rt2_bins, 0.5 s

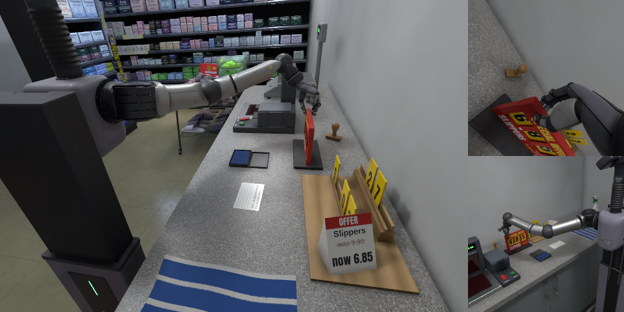R 427 -638 154, -20 -3 -98, -1 -100 4, 12, tips 13 26 104, 20 51 105, 5 51 105, -8 36 47. Base. Camera -490 -554 484, 84 21 -50, 20 -98 -6

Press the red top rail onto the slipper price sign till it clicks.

0 128 128 124 130 126 128 255 129 133 125 127 125 127 128 125 127 128 128 128 128 128 128
